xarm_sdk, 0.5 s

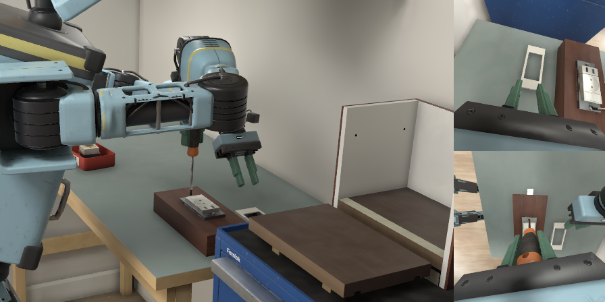R 409 62 205, 1 0 -100, 90 44 1, 33. L 560 77 86, 12 -63 -77, -98 -18 0, 30. Base. Camera -88 -1563 728, 32 90 -31, 95 -32 5
right.set_servo_cartesian([408.6, 61.6, 205.4, 179.5, 0.5, 116.0])
right.set_gripper_position(252)
left.set_servo_cartesian([560.4, 77.0, 85.8, -179.8, -39.8, -79.9])
left.set_gripper_position(230)
base.move(0.0, 0.0, 0.0)

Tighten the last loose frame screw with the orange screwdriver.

right.set_servo_cartesian([410.9, 60.9, 198.3, 180.2, 0.3, 47.1])
right.set_gripper_position(0)
left.set_servo_cartesian([561.1, 77.4, 85.7, -179.8, -39.8, -79.8])
base.move(-0.1, 0.0, 0.0)
